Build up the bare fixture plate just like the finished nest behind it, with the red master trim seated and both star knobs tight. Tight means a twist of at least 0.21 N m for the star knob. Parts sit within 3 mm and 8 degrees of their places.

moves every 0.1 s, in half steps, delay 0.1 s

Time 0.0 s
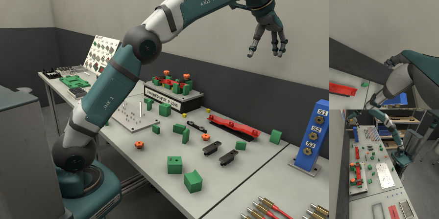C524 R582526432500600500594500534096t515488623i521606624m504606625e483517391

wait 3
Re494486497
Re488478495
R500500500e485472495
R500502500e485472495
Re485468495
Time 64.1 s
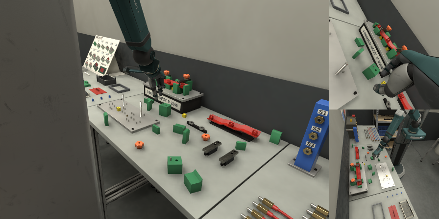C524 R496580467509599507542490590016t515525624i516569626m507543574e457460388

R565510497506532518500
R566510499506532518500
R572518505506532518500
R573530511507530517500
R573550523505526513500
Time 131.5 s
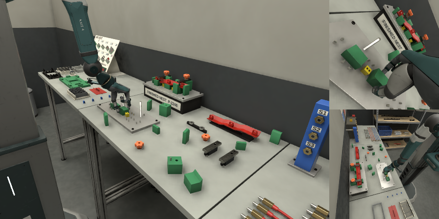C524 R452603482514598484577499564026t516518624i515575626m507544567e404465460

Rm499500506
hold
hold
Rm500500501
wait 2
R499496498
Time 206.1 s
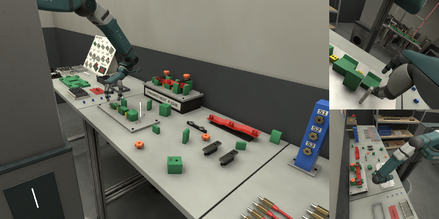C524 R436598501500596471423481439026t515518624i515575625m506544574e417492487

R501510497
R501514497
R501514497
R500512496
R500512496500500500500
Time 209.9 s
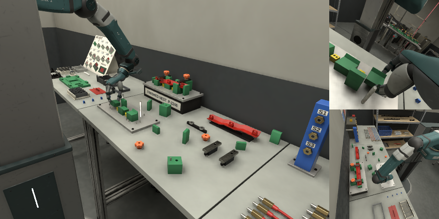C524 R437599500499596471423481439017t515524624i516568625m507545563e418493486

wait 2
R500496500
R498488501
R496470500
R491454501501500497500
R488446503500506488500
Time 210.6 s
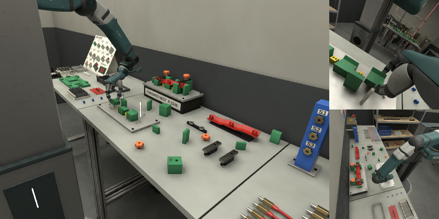C524 R436595501499596471423481439017t515524624i516568625m507545563e417486486

R484448505499512478500
R484462505499518470500
R484476505500522468500
R485486506500524468500
R486486508501524469500t503519495i502482495
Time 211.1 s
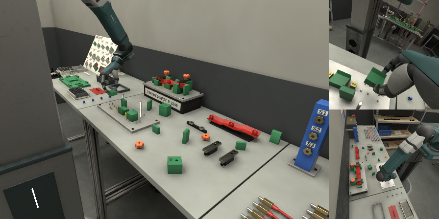C524 R433585502517594470414500450017t515524624i516568625m507545563e412470487

R488488507503526468500
R488486507504526470500
R490486506505528472500
R490486506505528472500
R490488506507530473500
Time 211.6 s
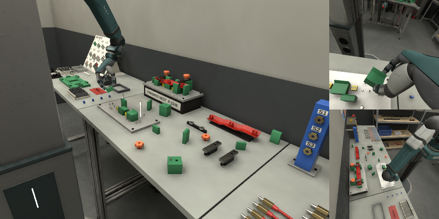C524 R430582504534588466408525472017t516524624i516568625m507545563e407460486

R490488506508530474500
R490490503509530476500
R493492504509532476500
R496494505509532479500
R498496504510532481500
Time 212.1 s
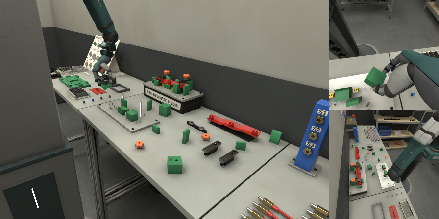C524 R427579505543581462412547500017t516524624i515568625m507545563e403453483

R499496505510532481500
R499498505511534482500
R501500506513534483500
R502502503513534483500
R502500503513536486500
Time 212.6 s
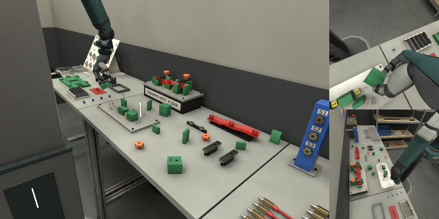C524 R427579507544578456425559530017t516524624i515568625m507545563e402448481

R502498503513536486500
R501500506514536488500
R501500506514534488500
R501500506516534488500
R499500503516536488500
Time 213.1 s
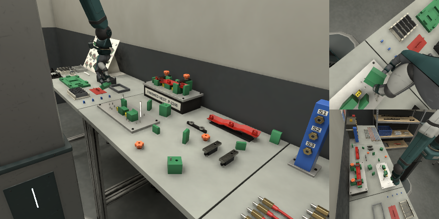C524 R427579508538579452446561558017t516524624i515568625m507545563e401444479

R499500503516536491500
R500500504517536493500
R500500504517536493500
R500500504518536494500
R500498504519534493500
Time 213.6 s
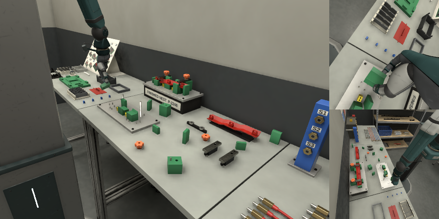C524 R427579509529584453473554580017t516524624i515568625m507545563e401441476

R499500505520534495500t500519495
R498500504519534496500
R499500503520534498500
R501500502520536498500
R501500502522536499500
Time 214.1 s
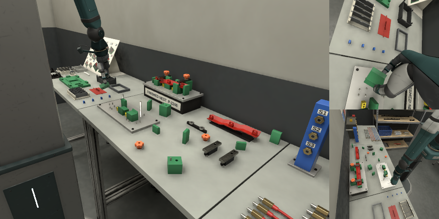C524 R426580510518590461502540592017t515524624i515568625m507545563e401439475

R501500502522534499500
R498500501523532500500
R498500501522532501500
R501500502523532503500
R501500502524532502500
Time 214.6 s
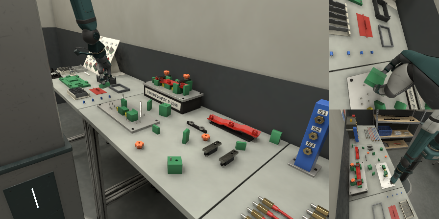C524 R426580511508597475530521593017t515524624i515568625m507545563e401439474

R501502502525532504500
R501502502525532504500
R500502500526532506500
R500500500526530506500
R500502500526528506500t503519495
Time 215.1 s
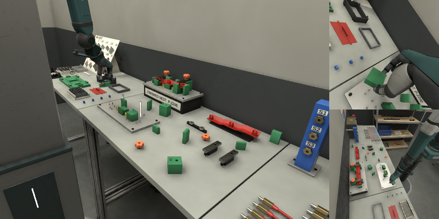C524 R426580513500600497555503583017t515524624i515568625m507545563e403440474

R500502500529528506500
R500504500529528506500
R500502500527524507500
R499504498523520508500
R500502500516516504500
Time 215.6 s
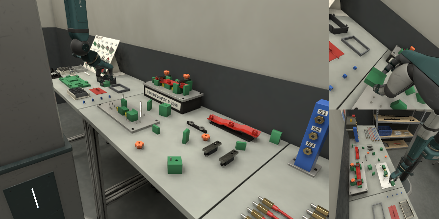C524 R425581514496598521573489567017t516524624i515568625m507545563e406445477

R500502500511510503500
R500500500
R499500498503502501500
hold
hold
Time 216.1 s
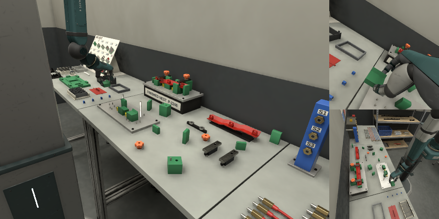C524 R425581514495596528578486561017t516524624i515568625m507545563e407447477

B499500499
B491500499
R500500500 B475500499
B459500500
B450500499
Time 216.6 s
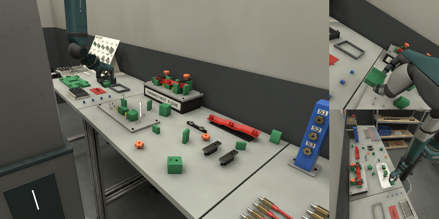C524 R429581510496596528578486561017t516524624i515568625m507545563e413447470

B451500499
B460500499
B476500500
hold
hold
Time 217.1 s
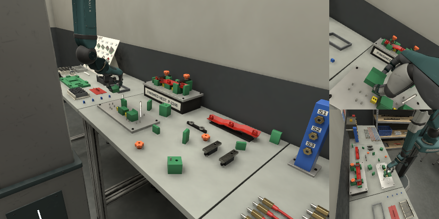C524 R442581493495596528578486561017t516524624i515568625m507545563e423447457

hold
hold
hold
hold
hold
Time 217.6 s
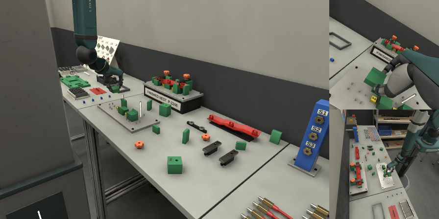C524 R441581494495596528578486561017t516524624i515568625m507545563e423447457

hold
hold
R496512505500498500500
R492526509500496500500
R491542512500496500500
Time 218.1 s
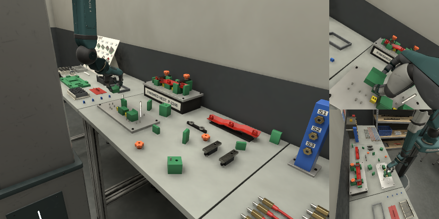C524 R441582494495596528577486562017t516524624i515568625m507545563e423450459

R494552510502496499500
R497554506t500519495
R499548503
R501534502500500500500
R500522500
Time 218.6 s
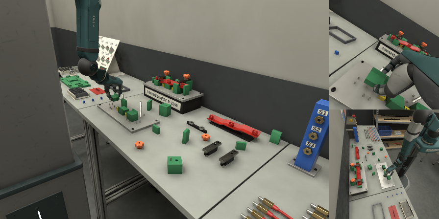C524 R440595496495596528576485563017t514524624i515568625m507545563e425462464

R501516497
R501514497
R503512498t503519495
R503510498500502500500
R503508498
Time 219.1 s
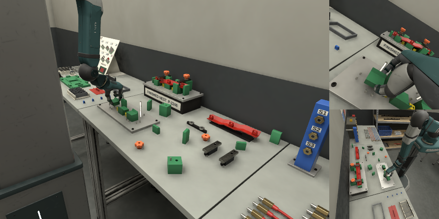C524 R440599496495596528576485563017t515524624i515568625m507545563e427466465

R503506498
hold
hold
hold
R501500497
R501502497500502500500
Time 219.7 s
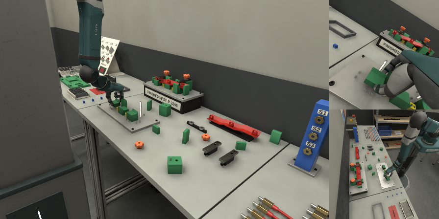C524 R441600495495596528577485562017t515524624i515568625m507545563e427466465

R501504497
R502506499
R502506499
hold
hold
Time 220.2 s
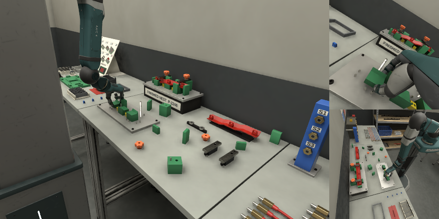C524 R441601495495596528577485562017t515524624i515568625m507545563e428468465

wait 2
R498502501
hold
R497504499
hold
R500504500
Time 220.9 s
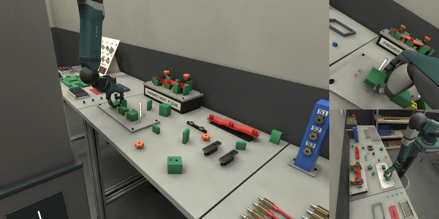C524 R441602495495596529577485562017t515524624i516568625m507545563e428468466

hold
R499504498
R499504498
hold
hold
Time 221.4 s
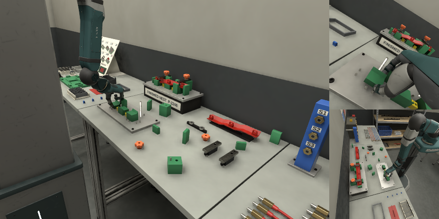C524 R441602495496596529577485562017t515524624i516568625m507544563e428469466

R500500500
hold
hold
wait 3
R497498499t501512497i501489497
R497498502501500502500t500502500i500498500
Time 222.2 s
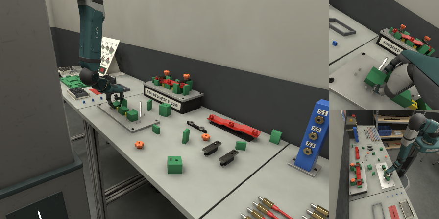C524 R441602495496596528577485562017t516524624i516568625m507544563e428469466

Rt500498500i500502500
Rt500496500i500503500
Rt500496500i500503500
hold
hold
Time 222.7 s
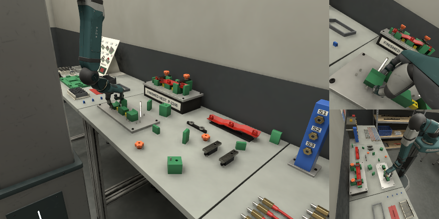C524 R440602495495596529577485562023t515520624i515572625m507545563e428469466

hold
R500496500
R500490500
R500476500m500500501
R499460498i500501500m500499505
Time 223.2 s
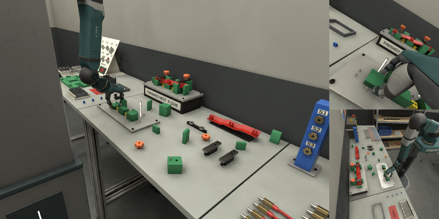C524 R440601495495596529577485562024t515519624i515573625m507545563e427466465

R500444496497500499500i500502500m500500506
R507436489493500500500t500498500i500503500m500500506
R525448472486500499500m500500506
R542470457478502501500t500497500i500503500m500499505
R551494448474502503500
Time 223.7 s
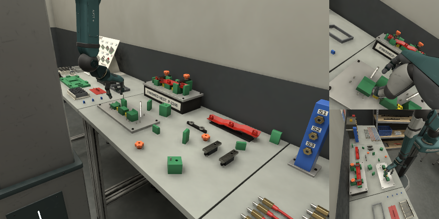C524 R445587490495598520577491563027t515517624i515576625m507544573e427451457

R552510449474502503500i500502500
R536530463482500501500
R517544481
R506540494
R502524499498500501500
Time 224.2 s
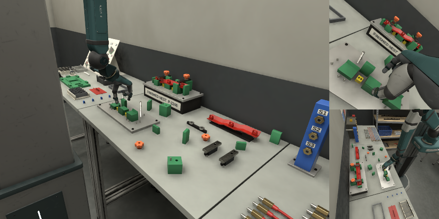C524 R452594482494600508578500563029t515516624i515578625m507543574e433455454

R500512500
R500508500
hold
hold
hold
